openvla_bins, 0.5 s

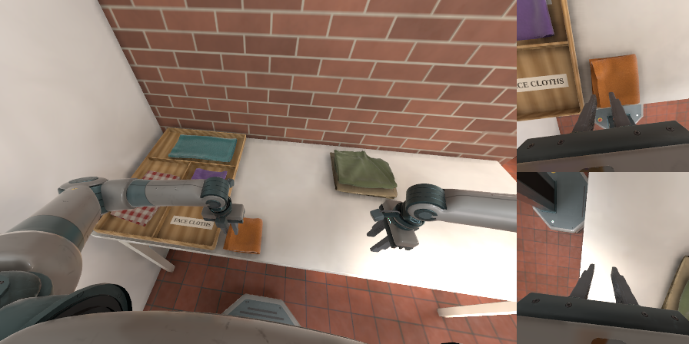R 394 238 638, 0 64 77, 14 -76 64, 40. L -105 224 714, 5 65 76, 99 4 -10, 30. Base. Head 8 50. Camera 1578, 0 -64 -77

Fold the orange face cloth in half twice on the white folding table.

128 128 128 128 128 128 80 128 129 128 130 128 128 60 128 128 128 128 128
